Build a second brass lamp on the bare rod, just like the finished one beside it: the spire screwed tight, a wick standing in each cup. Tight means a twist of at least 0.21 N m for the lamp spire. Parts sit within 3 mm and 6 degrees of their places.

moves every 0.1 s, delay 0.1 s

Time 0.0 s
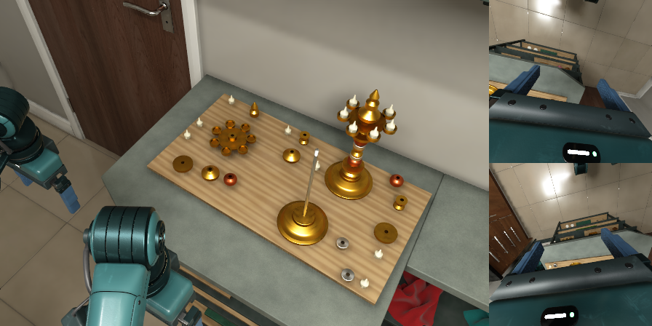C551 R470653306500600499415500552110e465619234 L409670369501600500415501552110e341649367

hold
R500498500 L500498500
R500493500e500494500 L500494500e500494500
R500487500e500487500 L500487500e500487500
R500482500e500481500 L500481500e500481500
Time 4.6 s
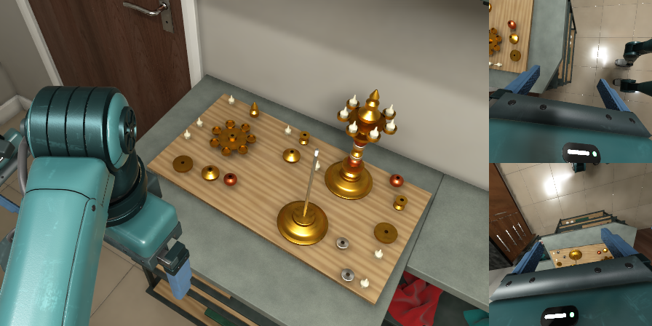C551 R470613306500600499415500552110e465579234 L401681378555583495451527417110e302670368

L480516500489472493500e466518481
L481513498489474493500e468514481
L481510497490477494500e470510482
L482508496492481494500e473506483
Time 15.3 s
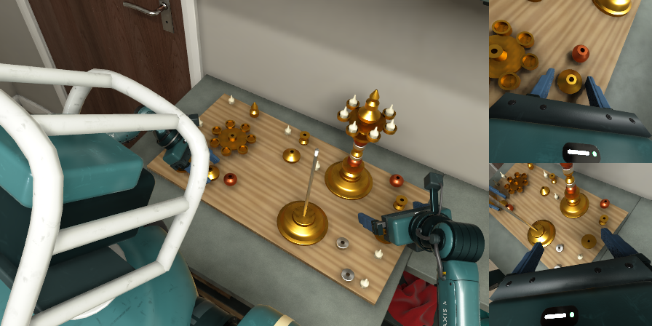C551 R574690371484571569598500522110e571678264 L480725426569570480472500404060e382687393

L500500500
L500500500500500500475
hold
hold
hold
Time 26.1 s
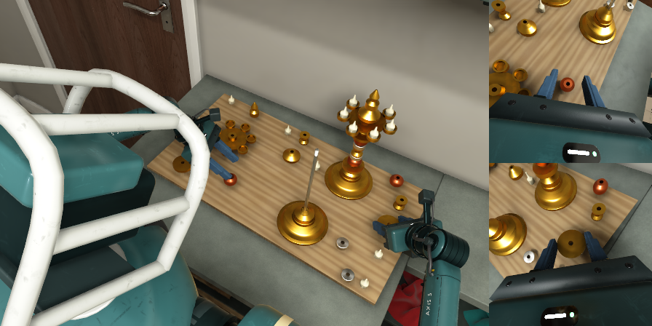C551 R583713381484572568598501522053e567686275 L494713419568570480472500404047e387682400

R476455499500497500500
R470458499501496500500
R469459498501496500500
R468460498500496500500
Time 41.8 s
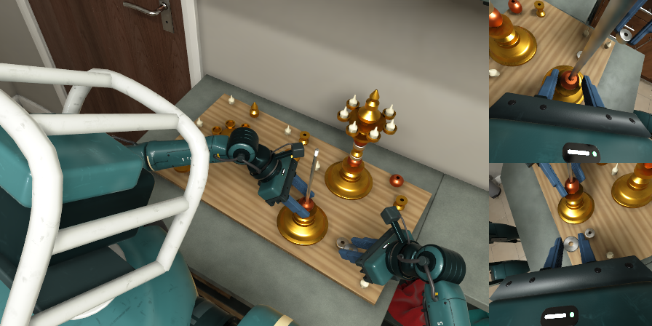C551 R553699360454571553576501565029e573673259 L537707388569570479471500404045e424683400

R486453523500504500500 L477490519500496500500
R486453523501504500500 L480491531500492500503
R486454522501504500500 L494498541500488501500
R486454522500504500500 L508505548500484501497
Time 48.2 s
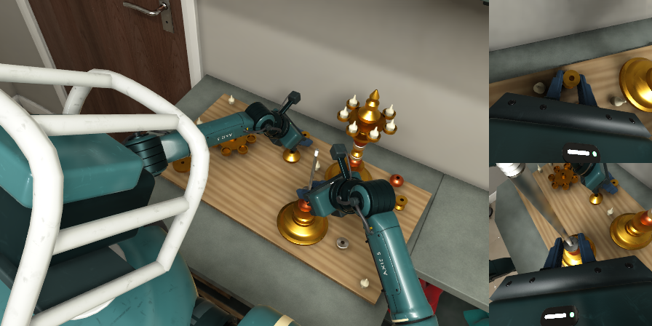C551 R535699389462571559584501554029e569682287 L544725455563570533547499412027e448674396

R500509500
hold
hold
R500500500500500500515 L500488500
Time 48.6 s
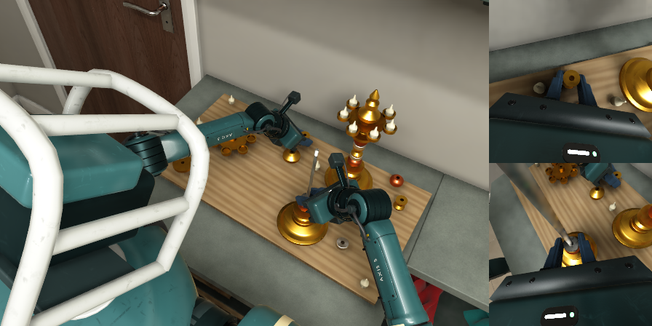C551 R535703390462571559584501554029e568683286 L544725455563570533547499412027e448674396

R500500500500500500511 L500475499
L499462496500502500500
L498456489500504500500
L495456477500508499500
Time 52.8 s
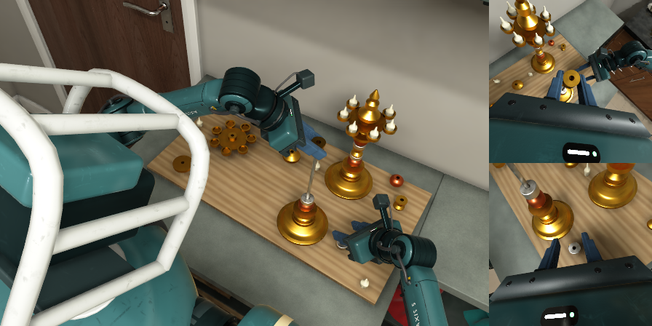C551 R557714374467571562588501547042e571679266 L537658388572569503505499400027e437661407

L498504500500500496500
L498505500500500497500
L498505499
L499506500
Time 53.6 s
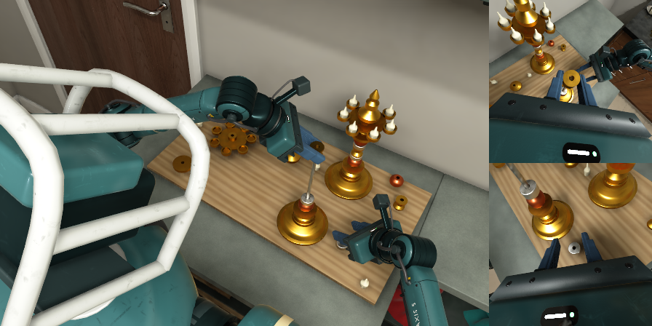C551 R557714374467571562588501547042e571679266 L537662389573568503505499400027e436663407

hold
R500508500 L500509499500500502500
R500517500 L500518499
R500522500 L500525500e496517495
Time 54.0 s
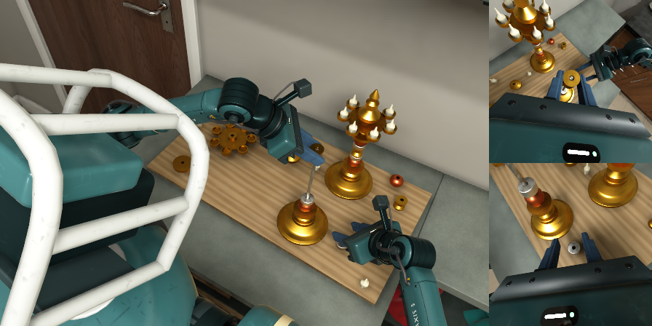C551 R557718374467571562588501547042e570680266 L537666389572570504505500400027e436665407

R500521500 L500529500e493519495
R500519500 L500533500e491518495
R500516500500501500475 L500535500e490518495
R500509500 L500536500e491519493
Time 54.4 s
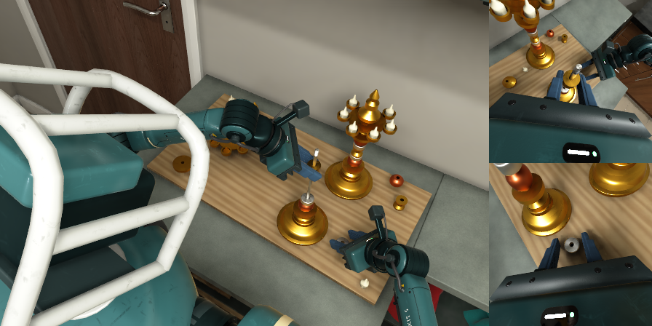C551 R557726374467571562589501546039e568683266 L538679389572569503505500400027e432673404

L499536500
L499532500
L500529500
L500522500
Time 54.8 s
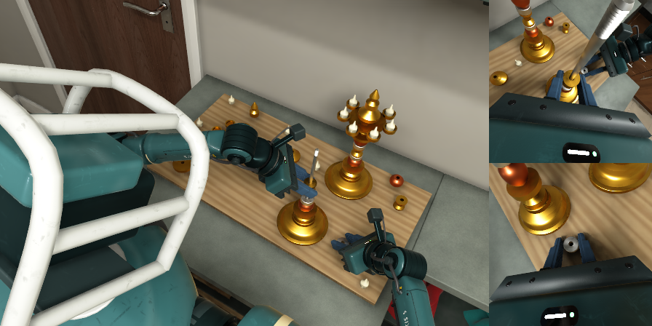C551 R557727374467571562589501546029e568683266 L538694389572569504505500400027e429680401

L500516500
L500509500
hold
L499500500500500501500
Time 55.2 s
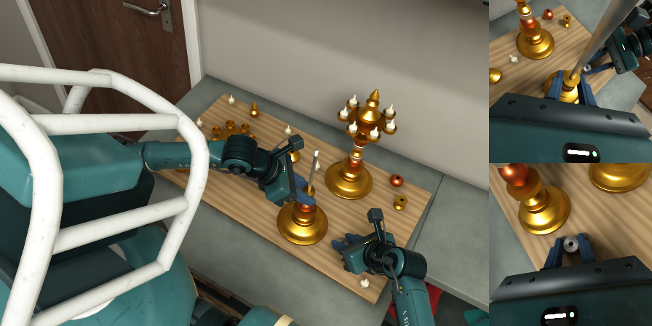C551 R557727374467571562589501546029e568683266 L538698389572569504505500400027e427682400

R500500500
hold
hold
R500490500 L500500500500500500515
R500477500 L500500500500500500511
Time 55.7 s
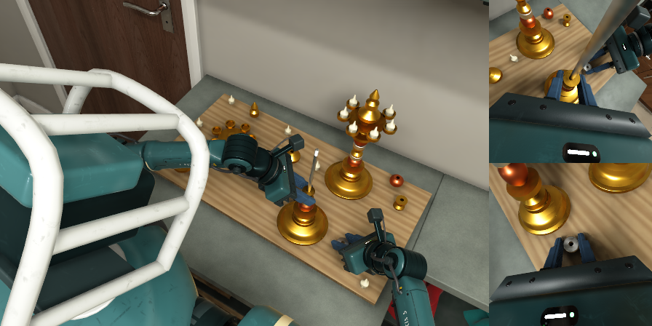C551 R557725374467571562589501546029e568683266 L537698389571570504505500400031e428682401

R499463501
R497455501
R493452502500501500500
R488452504 L498499500
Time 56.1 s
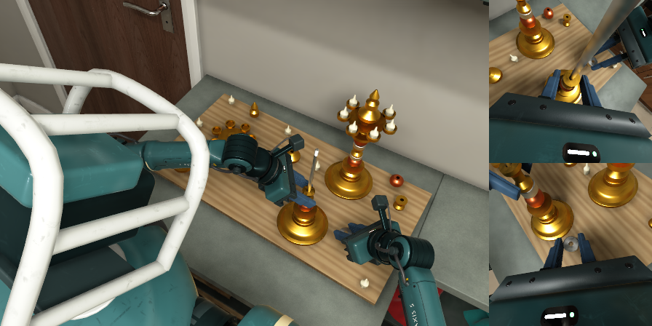C551 R556710375468571562589501546029e572677266 L538698389571570504505500400038e428682401

R486452505500502500500e506493513 L489494499
R485452505 L477490500500500500505
R484452505500502500500 L464490505500503500500
R484451505500502500500 L456494511500506500500
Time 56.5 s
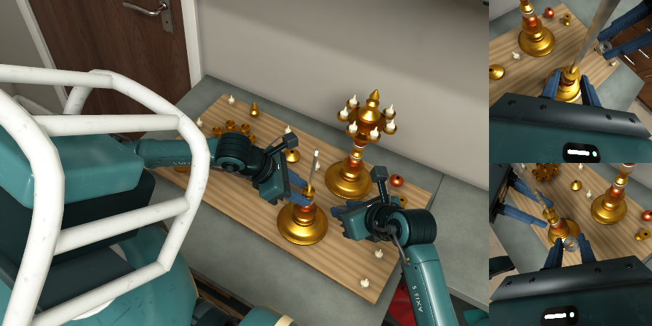C551 R550689377469571563590501543029e575673273 L531695389571570503505500400043e420681403

R484452505500502500500 L454502519500509500500
R484453505500502501500 L455510525499511500505
R485455505500502501500 L457513529499512500500
R486457504 L457514531500512500504
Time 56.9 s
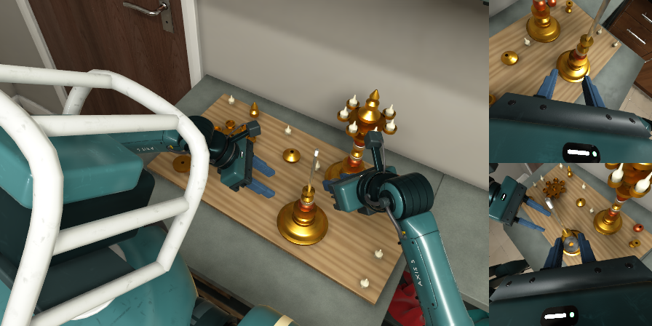C551 R544669379471571564592501540029e577668284 L511697398571570493491500400048e397678405

R489467503500501500500 L456514530500510500500
R493479503 L456514530500508500504
R497489502 L457514531500507500500
R499494501 L457514531500506500504
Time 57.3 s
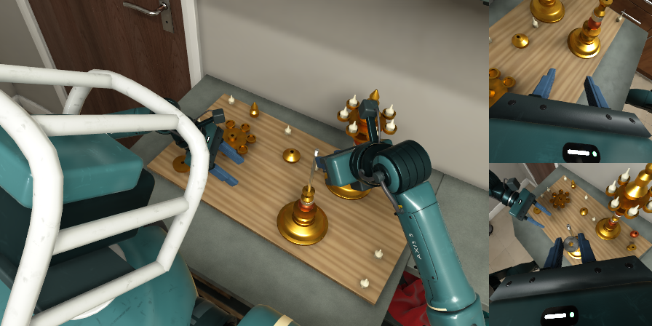C551 R540656380472571564592501539029e578663291 L493703411570570484477500403056e380673402

L457514531500504500500
R500499500 L457514530500503500504
R500499500 L458514530
L460513529
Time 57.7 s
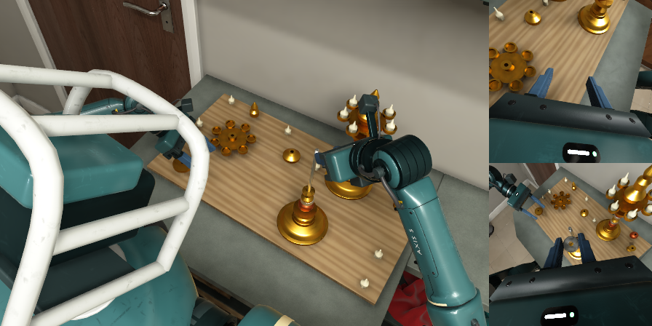C551 R539655381472571564592501539029e578663292 L472709426569570480472500404064e369669398

L468510523
L478507516501501501500
L489504508
L496501503500500500505
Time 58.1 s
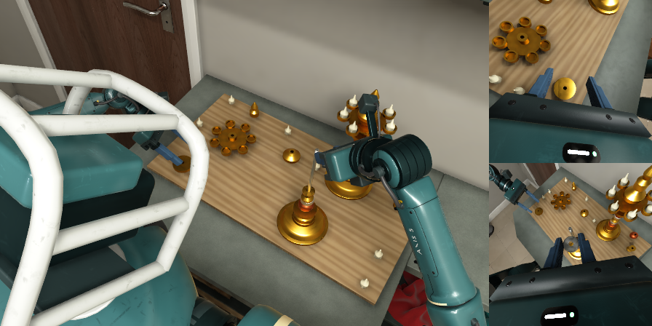C551 R539655381472571564592501539029e578663292 L462713433568570480471501404064e366668397

hold
hold
L501500500500500500497
hold
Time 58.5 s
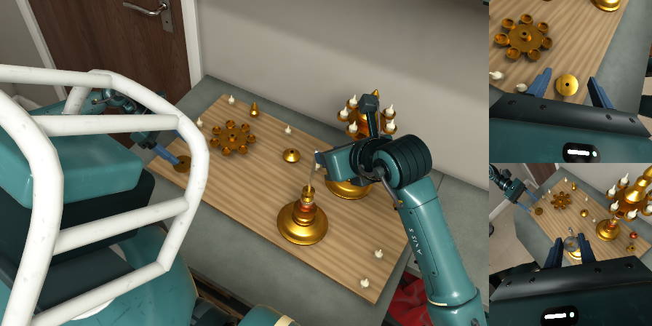C551 R539655381472571564592501539029e578663292 L462713433569570480471500404069e366668397

hold
hold
R496501510
R492502519
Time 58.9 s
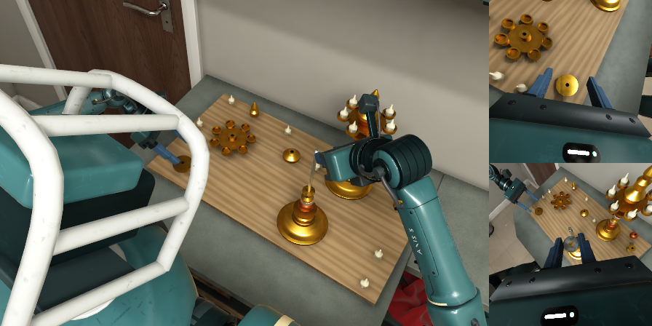C551 R538656383472571564592501539029e577663293 L462713433569570480471500404066e366668397

R490503523
R491502520
R495503511
R499504504
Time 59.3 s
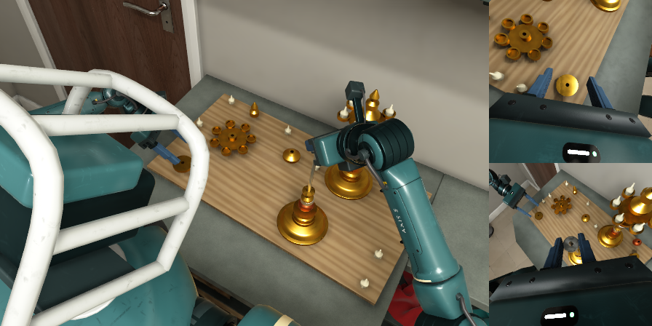C551 R536657390472571564592501539029e575663301 L462713433569570480471500404066e366668397

R500504500
R500504500
R500505500
R500506500
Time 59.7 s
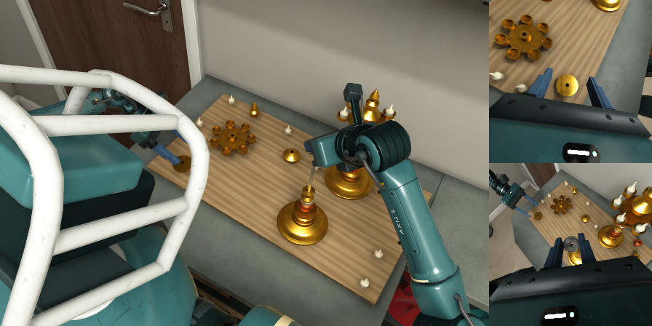C551 R536659390472571564592501539029e575664300 L462713433569570480471500404066e366668397

hold
hold
hold
R500501499501501500500
R500502499504501501500
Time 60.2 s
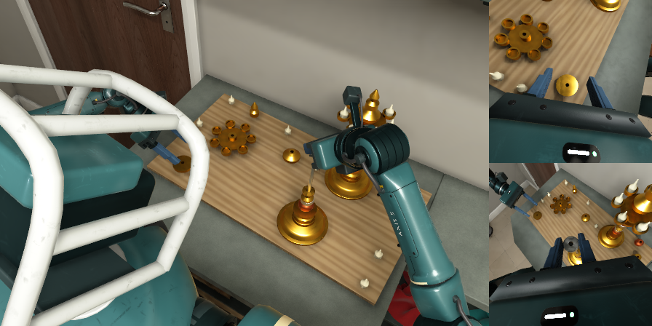C551 R536660390472571565592501538029e575665299 L462713433569570480471500404066e366668397

R501503498505500502500
R501504498504499502500
R500505499503500502500
R501505499
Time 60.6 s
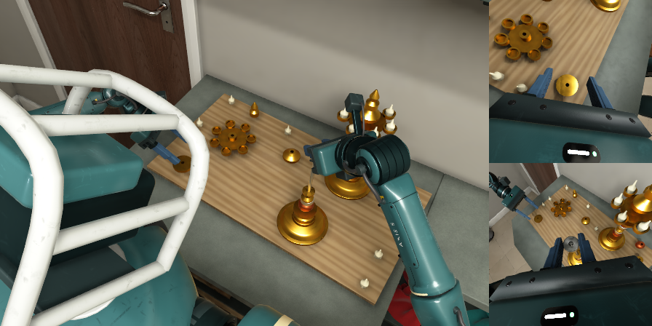C551 R536661390471566569592501538029e575668295 L462713433569570480471500404066e366668397

R501505499499500499500
R500505500496500498500
R500504500495500498500
R500502500
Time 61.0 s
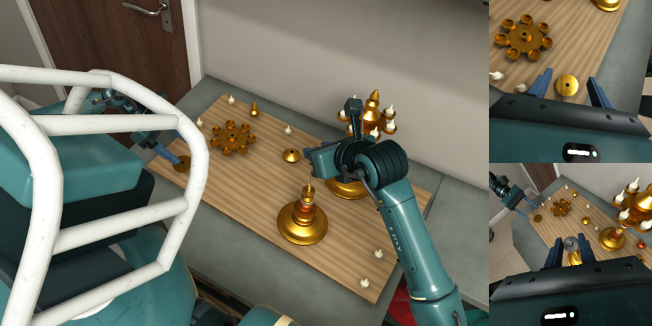C551 R536663390472568568593501538029e575668296 L462713433569570480471500404066e366668397

hold
hold
hold
R500508500498500499500
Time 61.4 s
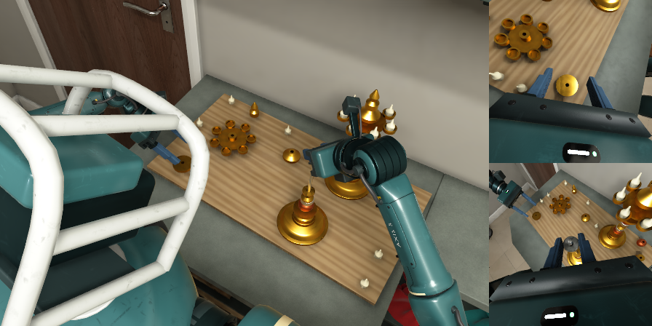C551 R536664390472569566592501538029e575668296 L462713433569570480471500404066e366668397

R500517500497500499500
R500526500
R500531500
R500534500
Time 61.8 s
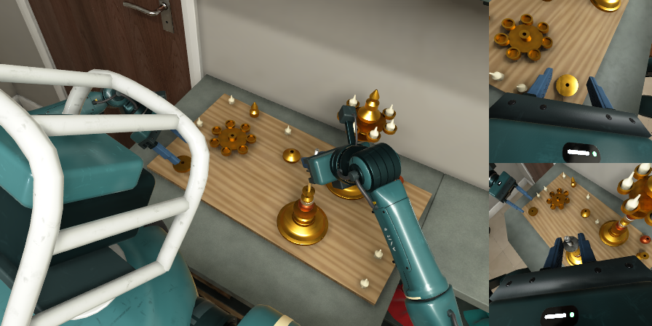C551 R536676390472571565592501538029e574671294 L462713433569570480471500404066e366668397

R500535500
R500534500
R500531500
R500523500
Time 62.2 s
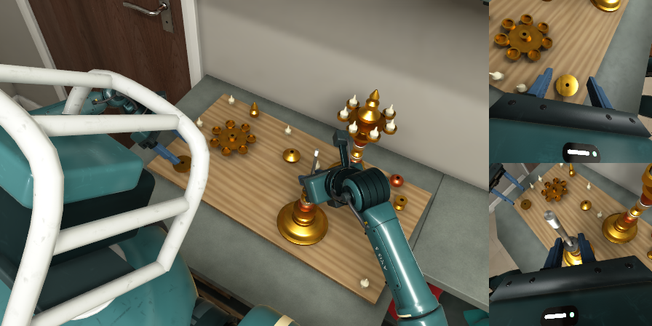C551 R536688390472571565592501538029e572677289 L462713433569570480471500404066e366668397

R500516500
R500509499
hold
hold
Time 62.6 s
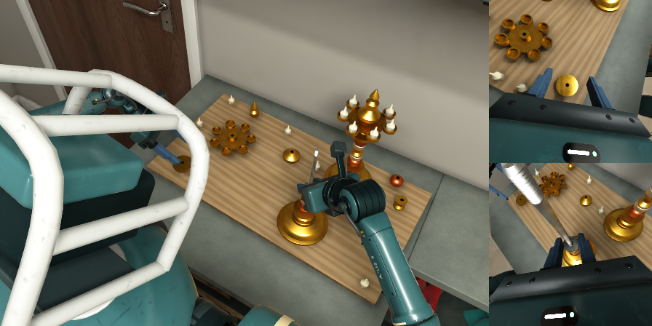C551 R536693390473571565592501538029e571679287 L462713433569570480471500404066e366668397

hold
R500501500500500500515
R500501500500500500511
hold
hold
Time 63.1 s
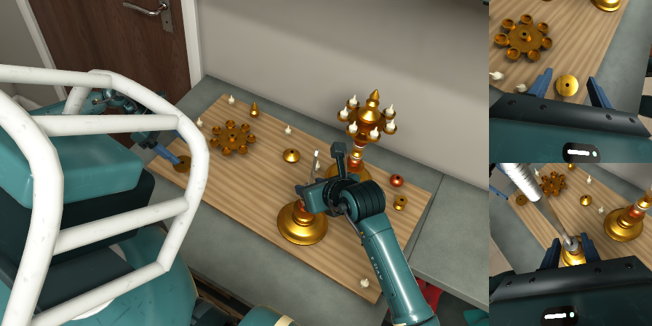C551 R536693390473571565592501538040e571679287 L462713433569570480471500404066e366668397

R502497495
R506493487
R514491482500502500500
R525493483500505500500
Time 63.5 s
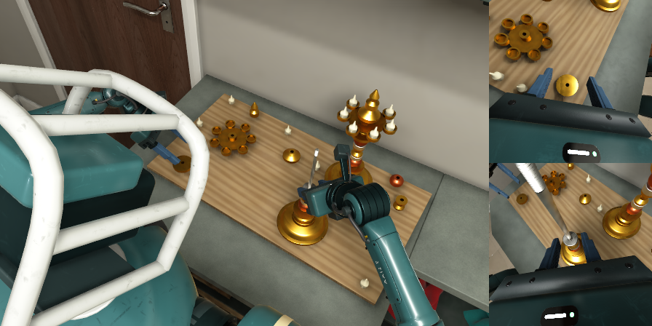C551 R540690384474571565593501536040e573677282 L462713433569570480471500404066e366668397

R534500495499509500505
R539510513499513500500
R541516525500515500500
R540518528500515500500
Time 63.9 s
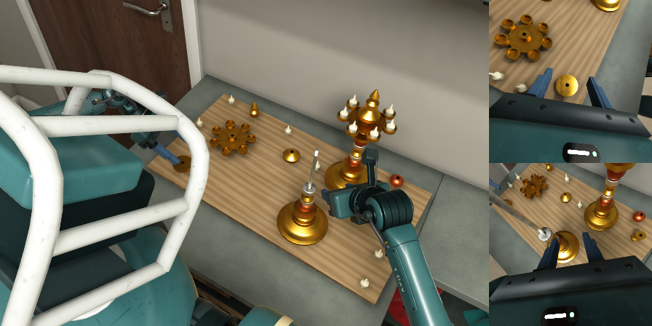C551 R554694388485572568598501521045e573676280 L462713433569570480471500404066e366668397

R540518528500514499500
R540518528501512499500
R540518527501509500500
R540518527500507500500
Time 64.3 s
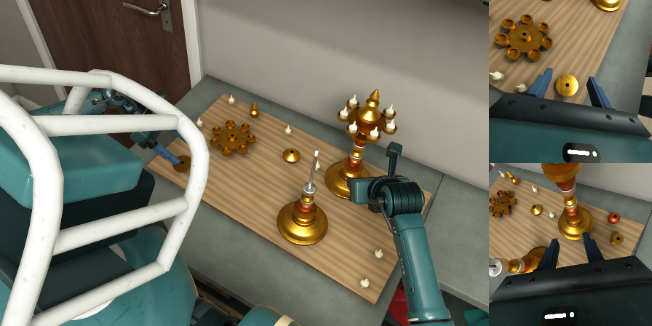C551 R572702400497571570600501503045e571679289 L462713433569570480471500404066e366668397

R539518528500506499500
R538518528500505499500
R538518527500503500505
R536517526
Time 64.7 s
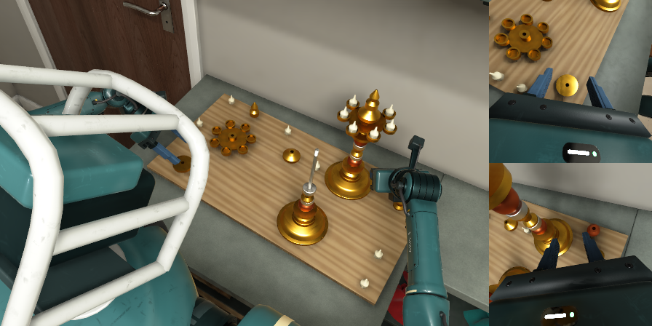C551 R589709411501572570600501497047e568678301 L462713433569570480471500404066e366668397

R530514522501501499500
R520509516501501499497
R512505510
R507503506
